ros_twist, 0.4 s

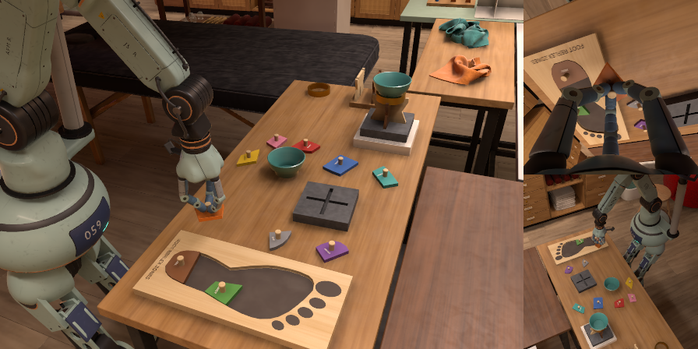R 397 2 958, 0 0 -100, 79 62 0, 6, tips 0 -9 145, 11 6 145, -10 6 145. Base. Camera 779 -671 1570, -29 76 -58, 95 30 -7

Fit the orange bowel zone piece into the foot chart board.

twist: {linear: {x: 0.024, y: -0.124, z: 0.000}, angular: {x: 0.00, y: 0.00, z: -0.59}}
gripper: {position: 0.000}
thumb: {thumb_x: 0.000, thumb_y: 0.000, thumb_z: 0.000}
index: {index_x: 0.000, index_y: 0.000, index_z: 0.000}
middle: {middle_x: 0.000, middle_y: 0.000, middle_z: 0.000}
cmd_vel: {linear: {x: 0.000, y: 0.000}, angular: {z: 0.000}}
